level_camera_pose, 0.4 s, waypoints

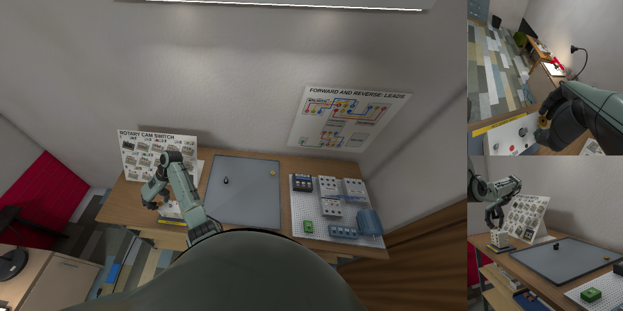R -341 839 371, 0 100 0, -86 0 -51, 30, tips 19 32 148, 31 81 150, 8 81 150, -13 49 80. Base. Camera 952, 0 79 61, 100 0 0
R415710343500600500414500449030t500500500i500500500m500500500r500500500 B500500500

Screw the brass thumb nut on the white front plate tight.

R414710343500600500447500415030
